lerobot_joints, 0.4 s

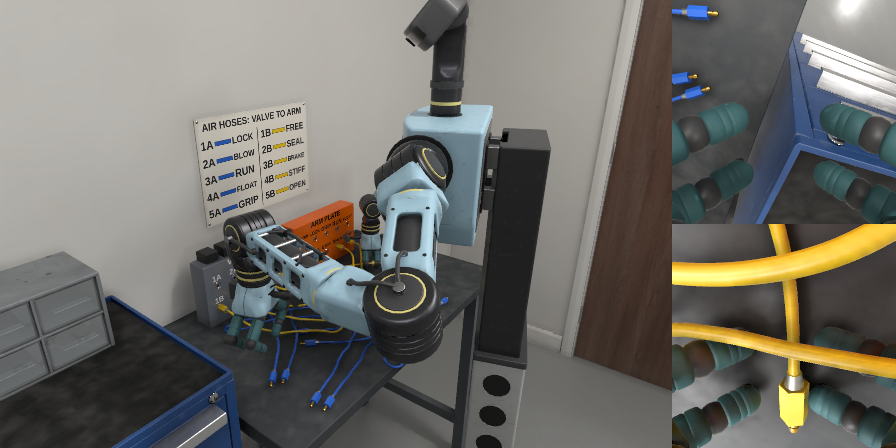R joints -1 71 -41 102 58 -56 98, 314 -391 813, 0 0 -100, 35 -94 0, 28, tips 19 -22 109, 19 23 109, -19 21 109, -19 -21 109. L joints -39 64 33 135 69 -97 -62, 301 372 1031, 0 0 -100, 0 100 0, 34, tips 19 25 110, 19 -25 109, -19 -25 109, -19 25 110. Torso joints 832. Base. Camera -79 995 1549, 32 -87 -37, -94 -34 -2
{"right_j1.pos": -1.1, "right_j2.pos": 71.3, "right_j3.pos": -41.1, "right_j4.pos": 101.9, "right_j5.pos": 57.5, "right_j6.pos": -55.9, "right_j7.pos": 98.3, "right_grip.pos": 25, "right_thumb_x.pos": 18.6, "right_thumb_y.pos": -21.7, "right_thumb_z.pos": 108.9, "right_index_x.pos": 18.6, "right_index_y.pos": 22.7, "right_index_z.pos": 108.9, "right_middle_x.pos": -18.6, "right_middle_y.pos": 21.5, "right_middle_z.pos": 108.8, "right_ring_x.pos": -18.6, "right_ring_y.pos": -21.3, "right_ring_z.pos": 108.6, "left_j1.pos": -39.4, "left_j2.pos": 64.2, "left_j3.pos": 32.7, "left_j4.pos": 134.8, "left_j5.pos": 69.2, "left_j6.pos": -97.0, "left_j7.pos": -61.9, "left_grip.pos": 30, "left_thumb_x.pos": 18.6, "left_thumb_y.pos": 25.1, "left_thumb_z.pos": 109.6, "left_index_x.pos": 18.6, "left_index_y.pos": -25.1, "left_index_z.pos": 109.4, "left_middle_x.pos": -18.6, "left_middle_y.pos": -25.1, "left_middle_z.pos": 109.4, "left_ring_x.pos": -18.6, "left_ring_y.pos": 25.1, "left_ring_z.pos": 109.5, "t1.pos": 831.6, "forward.pos": 0.0, "left.pos": 0.0, "turn_left.pos": 0.0}

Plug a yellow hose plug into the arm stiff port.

{"right_j1.pos": -0.1, "right_j2.pos": 69.7, "right_j3.pos": -41.3, "right_j4.pos": 99.2, "right_j5.pos": 58.1, "right_j6.pos": -56.6, "right_j7.pos": 96.1, "right_grip.pos": 13, "right_thumb_x.pos": 18.6, "right_thumb_y.pos": -15.1, "right_thumb_z.pos": 109.0, "right_index_x.pos": 18.6, "right_index_y.pos": 15.0, "right_index_z.pos": 109.2, "right_middle_x.pos": -18.6, "right_middle_y.pos": 15.2, "right_middle_z.pos": 109.0, "right_ring_x.pos": -18.6, "right_ring_y.pos": -14.6, "right_ring_z.pos": 109.1, "left_j1.pos": -39.1, "left_j2.pos": 64.7, "left_j3.pos": 32.3, "left_j4.pos": 134.8, "left_j5.pos": 69.4, "left_j6.pos": -97.0, "left_j7.pos": -61.4, "left_grip.pos": 31, "left_thumb_x.pos": 18.6, "left_thumb_y.pos": 25.6, "left_thumb_z.pos": 109.5, "left_index_x.pos": 18.6, "left_index_y.pos": -25.5, "left_index_z.pos": 109.5, "left_middle_x.pos": -18.6, "left_middle_y.pos": -25.8, "left_middle_z.pos": 109.8, "left_ring_x.pos": -18.6, "left_ring_y.pos": 25.7, "left_ring_z.pos": 109.8, "t1.pos": 831.1, "forward.pos": 0.0, "left.pos": -0.1, "turn_left.pos": 0.0}
